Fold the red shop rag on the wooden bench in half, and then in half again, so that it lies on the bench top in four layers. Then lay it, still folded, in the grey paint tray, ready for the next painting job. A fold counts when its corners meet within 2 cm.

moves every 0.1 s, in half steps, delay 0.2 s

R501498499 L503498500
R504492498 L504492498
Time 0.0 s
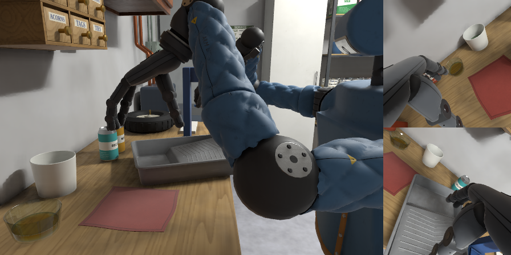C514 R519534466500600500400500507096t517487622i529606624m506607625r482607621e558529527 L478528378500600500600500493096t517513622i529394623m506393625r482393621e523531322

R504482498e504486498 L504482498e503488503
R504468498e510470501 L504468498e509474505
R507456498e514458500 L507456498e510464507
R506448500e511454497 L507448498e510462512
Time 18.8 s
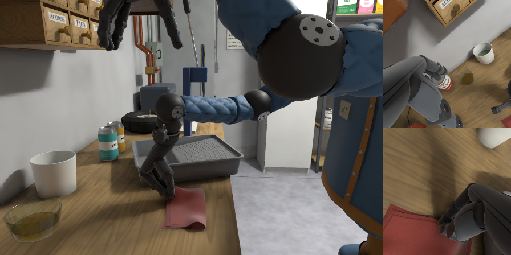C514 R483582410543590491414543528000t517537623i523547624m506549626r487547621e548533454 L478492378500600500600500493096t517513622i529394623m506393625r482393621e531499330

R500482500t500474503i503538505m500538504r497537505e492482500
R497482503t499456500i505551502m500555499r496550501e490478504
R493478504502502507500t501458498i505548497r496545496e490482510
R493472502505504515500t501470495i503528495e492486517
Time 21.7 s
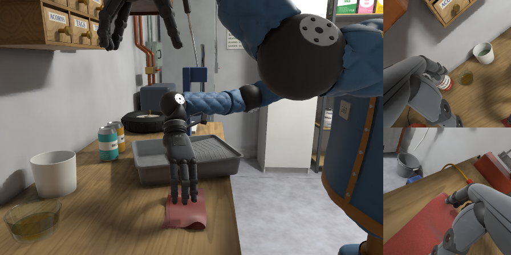C514 R494577408498600498520498402096t517487622i529602625m506607625r482607621e547532478 L478492378500600500600500493096t517513622i529394623m506393625r482393621e531499330

hold
hold
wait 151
R500506500t500509502i500497501m500496500r500497500
R499516499i500496501m500495500r500495500
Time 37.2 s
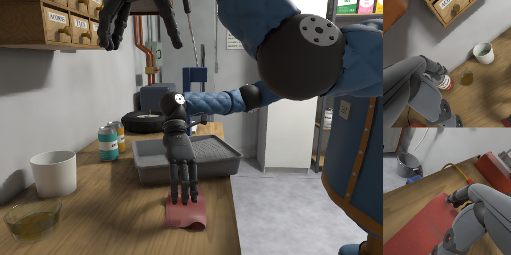C514 R494577408498600498520498402096t517487622i529604624m506607625r482607621e547532478 L478492378500600500600500493096t517513622i529394623m506393625r482393621e531499330

R498520496m500495500
R498520496i500497500m500495500r500496500
R500522497500502500500i500500499m500495500r500496500
R501520499i500502498r500496500
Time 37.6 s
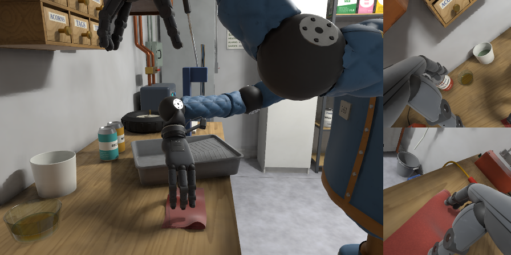C514 R493582407498600498520498402087t517495623i528596626m506601624r483601621e547533476 L478492378500600500600500493096t517513622i529394623m506393625r482393621e531499330

R503518500i500503498
R503516500i500504498
R503508503i500504498
R503506503t499504501i501507498m500499500r500497500
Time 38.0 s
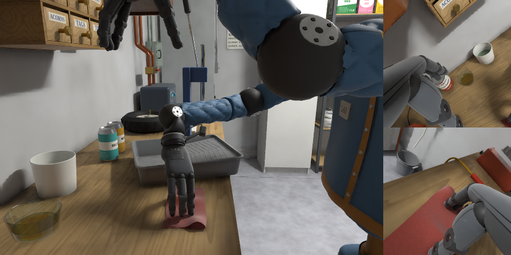C514 R493586407498600497519498402084t517495623i528594627m506598624r483598621e548534474 L478492378500600500600500493096t517513622i529394623m506393625r482393621e531499330

Rt500508501i501505499m500498500
Rt500513501i500502499m500496500
Rt500513501i500499500
Rm500497500r500498500
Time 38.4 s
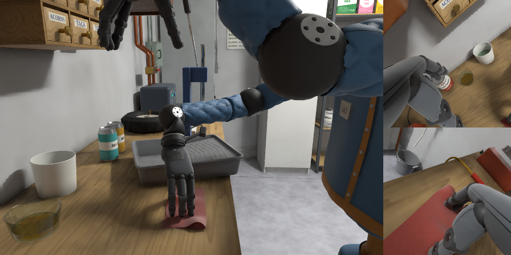C514 R493586407498600498519499402082t517498624i528597626m506596624r483595621e548534474 L478492378500600500600500493096t517513622i529394623m506393625r482393621e531499330

Rt500507501i500498500m500498500r500497500
Rt500505500i500500499
Rt500503500i500501499r500498500
Rt500502500m500501500
R504506504t500499500i500503499m500503500r500502500
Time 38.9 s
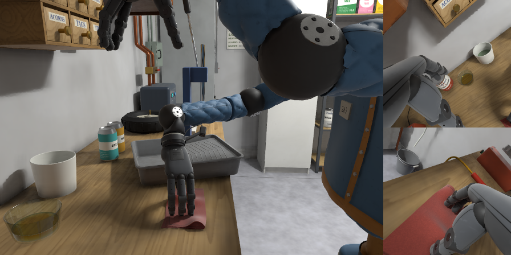C514 R493586407497600498519499402077t517501624i528596626m506593624r483592621e548534474 L478492378500600500600500493096t517513622i529394623m506393625r482393621e531499330

R503508508t500493500i501506499m500508500r499508500
R502508513t500487498m500513500r499513500
R502508513t500486498i500505500m500512500r499509500
R503508511499510499500t501487497i500504499m500509500r499507500
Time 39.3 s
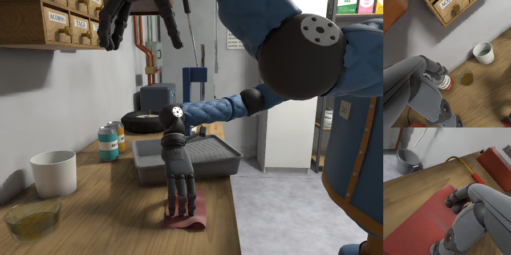C514 R493586407497600498519499402084t516499624i529601624m506598625r483597621e548534475 L478492378500600500600500493096t517513622i529394623m506393625r482393621e531499330

R503508508499522499500t501489496m500506499r500504500
R507508507499532501500t502491497m500505500e514514535
R510506501500540500500t502495498m500503500
R511504500500546500500
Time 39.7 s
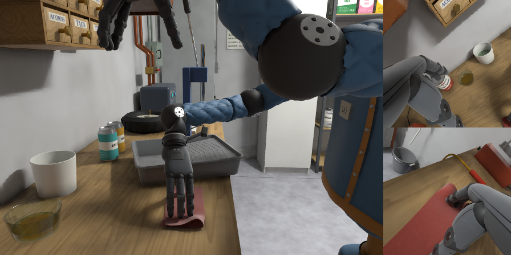C514 R493587408497600498509498400096t516485621i529604624m506608624r482607621e550536480 L478492378500600500600500493096t517513622i529394623m506393625r482393621e531499330

R511504497500546500500t502500500i500502499
R514504497500546500500t501502501i500503499m500499500
R514504497501548499500t501503502m500498501
R517504497501548499500t501504502i500504499
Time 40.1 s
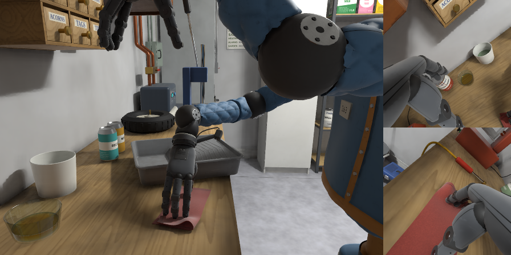C514 R494587408496600498476497403096t517482620i529604624m506610624r482607621e554540487 L478492378500600500600500493096t517513622i529394623m506393625r482393621e531499330

R518504495500546500500t502505502m500497501
R518504495500546500500t502505502i500499500m500496500
R518504495500546500500t502505502m500495500
R520504494499546499500t502505502
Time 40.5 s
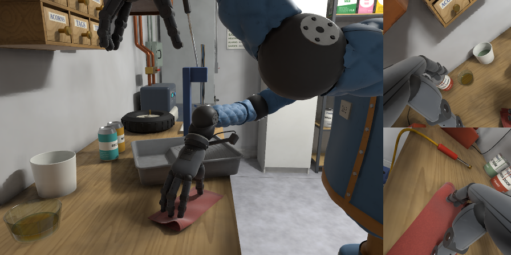C514 R497587407496600500444498417096t516484621i529606623m506610624r482607621e557543490 L478492378500600500600500493096t517513622i529394623m506393625r482393621e531499330

R522504494499546499500t502505502i500503499
R522504494500548500500i500505499m500498501
R522504494500546500500i501505498
R520504494500540500500t503504501
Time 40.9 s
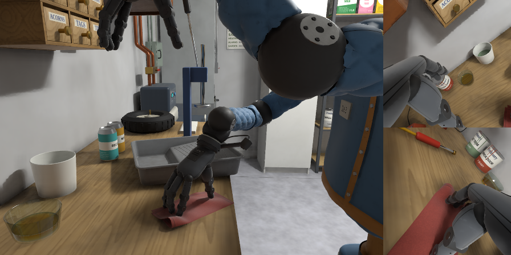C514 R501586405496600502417498444096t516487622i529605624m506607624r482607621e560549486 L478492378500600500600500493096t517513622i529394623m506393625r482393621e531499330

R517504494499532501500i500501500e507516479
R513506498499520501500t503503501i500499500
R508506500t503502501
Rm500499500
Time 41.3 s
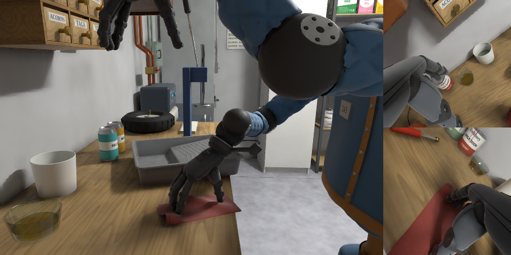C514 R504586404497600502406497465096t516489622i529607623m506606625r482607621e562552482 L478492378500600500600500493096t517513622i529394623m506393625r482393621e531499330

R506506500500502500500
Rt503500501
hold
Rt503500500i500500501m500499500
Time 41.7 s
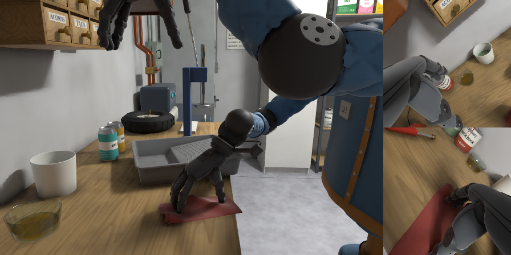C514 R504586404497600502406498466096t517489622i529606623m506606625r482607621e562552482 L478492378500600500600500493096t517513622i529394623m506393625r482393621e531499330

hold
Rt502500500
hold
Rt502500500m500499500
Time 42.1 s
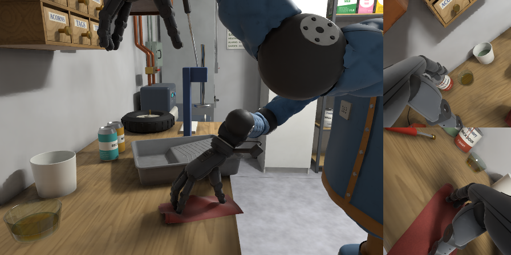C514 R504586404497600502406498466096t518488622i529606623m506606625r482607621e562552482 L478492378500600500600500493096t517513622i529394623m506393625r482393621e531499330

Rm500499500
Rt501500500m500500501
Rm500500501
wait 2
Rt500498499
Rt500497499m500500499
Rt499495498
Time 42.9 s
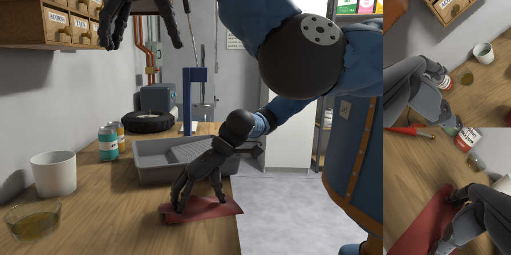C514 R504586404497600502406497466096t518487621i529606623m506607625r482607621e562552482 L478492378500600500600500493096t517513622i529394623m506393625r482393621e531499330

Rt499495498
Rt499496498
hold
Rm500500501
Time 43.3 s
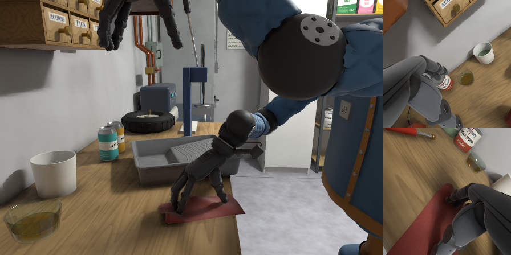C514 R504587404496600502406497466096t517481619i529606623m506607624r482607621e562553482 L478492378500600500600500493096t517513622i529394623m506393625r482393621e531499330

hold
Rt499501500
hold
Rt500502501
Rm500499501
Rt500502501
Rt500502500
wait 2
Rt500501501
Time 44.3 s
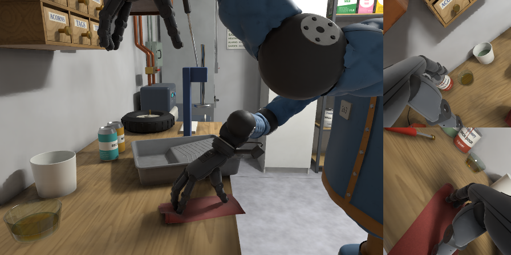C514 R504587404496600502406497466096t516482619i529606623m506607625r482607621e562553482 L478492378500600500600500493096t517513622i529394623m506393625r482393621e531499330

Rt501503503
Rt501504503
Rt501505503
Rt501506502m500499500
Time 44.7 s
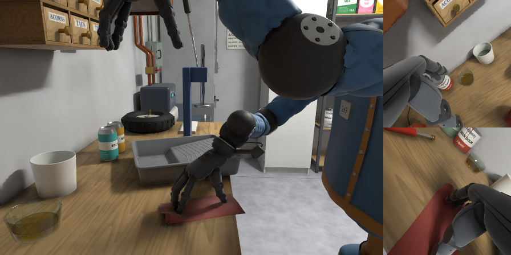C514 R504587404496600502406497466096t516482620i529606623m506607625r482607621e562553482 L478492378500600500600500493096t517513622i529394623m506393625r482393621e531499330

Rt501507502
Rt501507502
R507504501t501507502
R514504500500502500500t501507502
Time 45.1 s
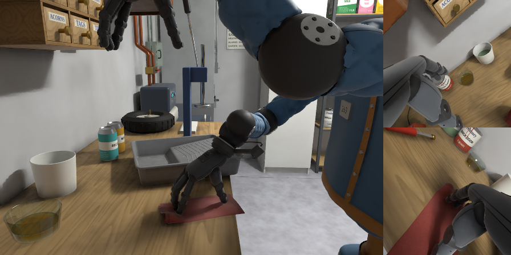C514 R504587404496600502406497466096t517485620i529606623m506607624r482607621e562552482 L478492378500600500600500493096t517513622i529394623m506393625r482393621e531499330

R517504500500504500500
R518504498500506500500t502503501
R514500500t502499500m500498500
R510492501t502496498
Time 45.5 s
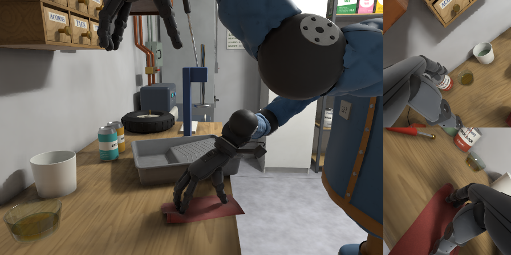C514 R507586404497600502405498469096t516490622i529606623m506608625r482607621e563553482 L478492378500600500600500493096t517513622i529394623m506393625r482393621e531499330

R507476501t502493497m500499500
R503460500t500496499m500501500
R503466500t500499501
R501484501t499501502
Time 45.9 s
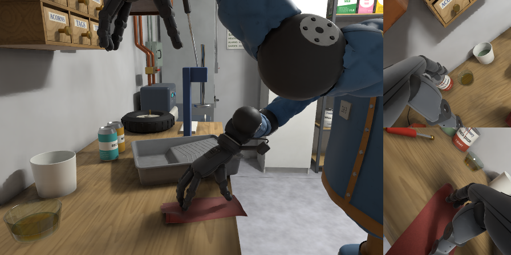C514 R508582404497600502405497469096t518485620i529606623m506606625r482607621e562553482 L478492378500600500600500493096t517513622i529394623m506393625r482393621e531499330

Rt499502501
hold
R503498500t500504501i500496501m500499500r500499500
R517496502499502504500t500509502i499489501m500493500r501493500
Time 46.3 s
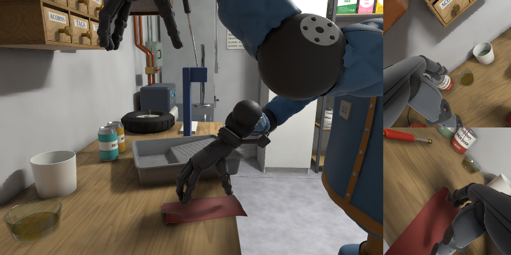C514 R508580404496600502405497469096t517487621i529606623m506607625r482607621e562552482 L478492378500600500600500493096t517513622i529394623m506393625r482393621e531499330

R537494505497504511500t500514502i499486501m500488500r501488500
R558496508495506520500t500513501i499493500m500488500r501489500
R577500509494508527500i500495500m500495500r501491500e543530530
R577512509492508534500i500498500m500495500r500496500
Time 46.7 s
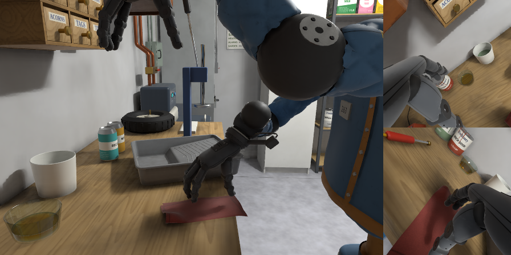C514 R516580405485599500405486473077t517500623i528593625m506595625r483595621e566556485 L478492378500600500600500493096t517513622i529394623m506393625r482393621e531499330

R567528508490506543500t499515499i498481500m500482500r502481500
R544544506489502550500t500510498i499488500m500485500r501487500
R518554504489500553500t500502499i500497500m500495500r500496499e563524532
R492542503491498538500t500491500i501511500m500509500r499510499e533508520
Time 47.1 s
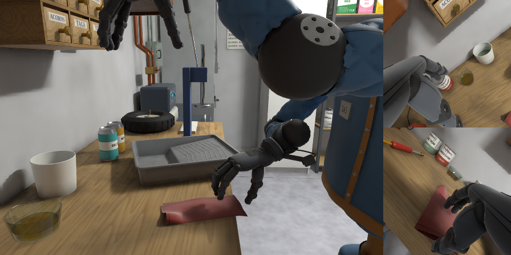C514 R527585407458590494412457478052t516512624i527579625m506581625r484581622e581564492 L478492378500600500600500493096t517513622i529394623m506393625r482393621e531499330

R473518502t500490500i501511500r499511500
R466504504t500493500m500507500
R472498504
R484496502
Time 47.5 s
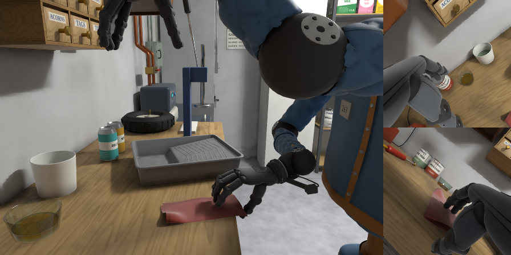C514 R522591407443582490421442480070t517504624i528590625m506590625r483591621e584564495 L478492378500600500600500493096t517513622i529394623m506393625r482393621e531499330

R496498502
hold
R501498501
Rm500499500
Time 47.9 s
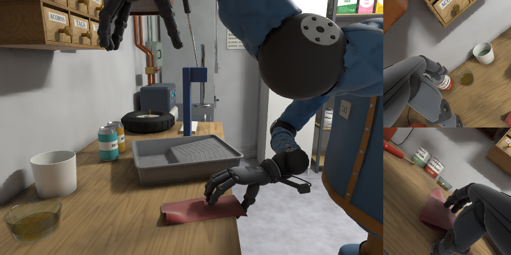C514 R520591407443582490421443480072t517502624i528591625m506591625r483591621e583564495 L478492378500600500600500493096t517513622i529394623m506393625r482393621e531499330

R504496501i500496500m500495500r500496500
R507496501
R509496503i500496500m500495500r500496500
R509494503i500496500m500495500r500496500
R507494501i500496500m500495500r500496500
R506496500i500495500m500495500r500495500
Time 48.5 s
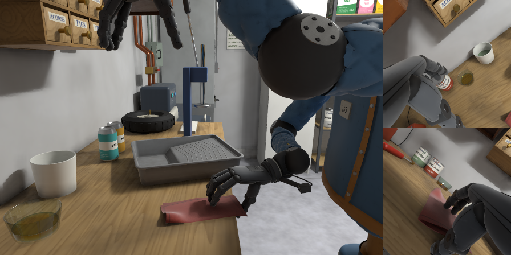C514 R521590408443582490421443480067t517502624i527586625m506585625r484587621e584564495 L478492378500600500600500493096t517513622i529394623m506393625r482393621e531499330

R507496501i500495500m500495500r500495500
R507494501t500499500i500495500m500495500r500495500
R507494501i500495500m500495500r500495500
Ri500495500m500494500r500495500
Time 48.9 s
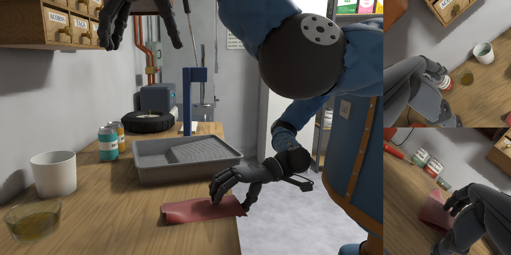C514 R522590408443582490421443480061t517502624i527581625m506579625r484581621e584564496 L478492378500600500600500493096t517513622i529394623m506393625r482393621e531499330

R506496500i500495500m500494500r500495500
R507496501i499495500m500494500r501494500
R507496501i499495500m500494500r500494500
R506496503i499495500m500494500r501494500
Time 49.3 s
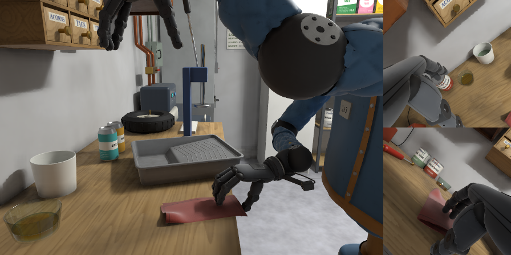C514 R523589408443582490421443480056t517501624i526575625m506572625r485575621e585564496 L478492378500600500600500493096t517513622i529394623m506393625r482393621e531499330

R506496503i499494500m500494500r501494500
R507496501i499494500m500494500r501494500
R507494501i499494500m500494500r501494500
R507494501i499494500m500494500r501494500
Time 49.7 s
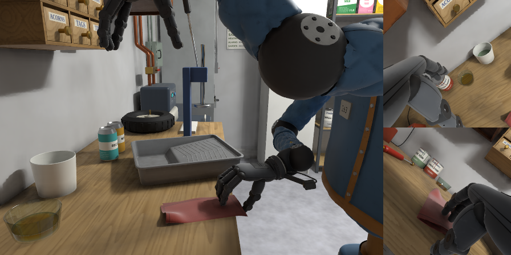C514 R524589409443582490421443480049t517501624i525568625m506565625r486568621e585564496 L478492378500600500600500493096t517513622i529394623m506393625r482393621e531499330

R507496501i499494500m500494500r501494500
R507496501i499494500m500494500r501494499
R507496501i499494500m500493499r501494499
R507496501i499494500m500492499r501494500
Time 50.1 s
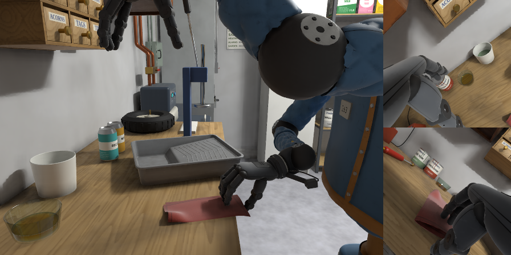C514 R525588409443582490421442480042t517501624i525561625m506559626r486560621e586564497 L478492378500600500600500493096t517513622i529394623m506393625r482393621e531499330

R507496501i499493500m500492499e493496504
R507498501i499493499m500493499r500495500
R507498501i499493499m500498499r501494500
R507498501t500506500i500496498m500496497r501494500
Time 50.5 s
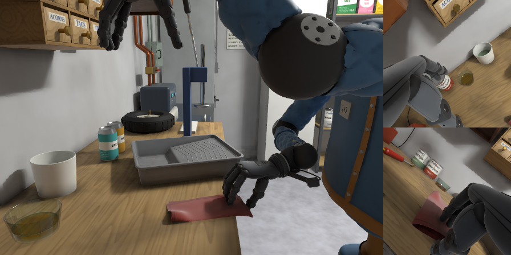C514 R526587409443582490421442480036t517501624i524554626m506554626r487554621e585564497 L478492378500600500600500493096t517513622i529394623m506393625r482393621e531499330

Rt500511500i500495498m500495497
Rt501517500i499492497m500493498
R503498500t501518499i499491497m500493498
Rt501516498
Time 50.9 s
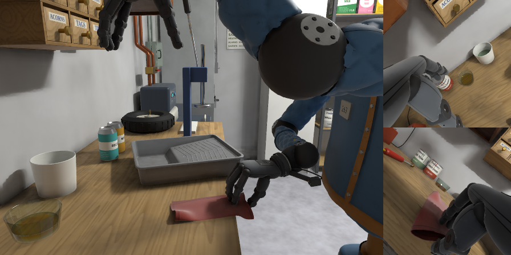C514 R526587409443582490421442480026t517507624i524549624m506550624r487548621e585564497 L478492378500600500600500493096t517513622i529394623m506393625r482393621e531499330

Rt501512498
Rt500509498
Rt500508499
Rt500508499
